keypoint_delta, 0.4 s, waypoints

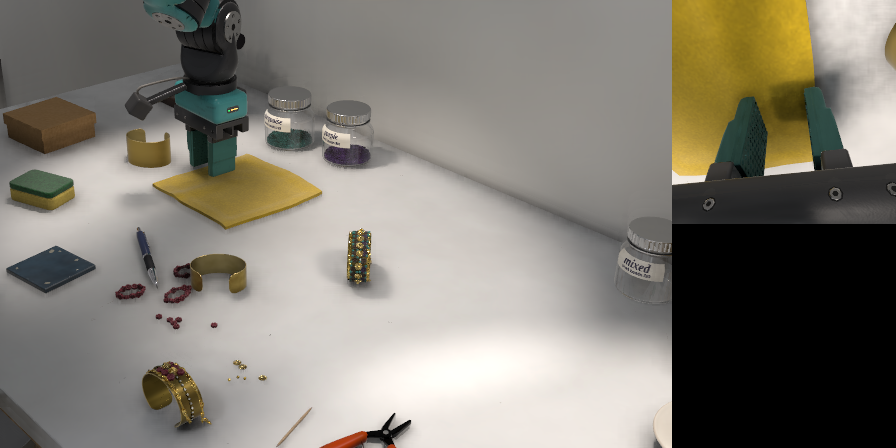R -152 558 1228, 0 100 0, -67 0 74, 32. Camera 583, 1 47 88, 100 -3 0

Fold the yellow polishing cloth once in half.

R500508501500500500500500500
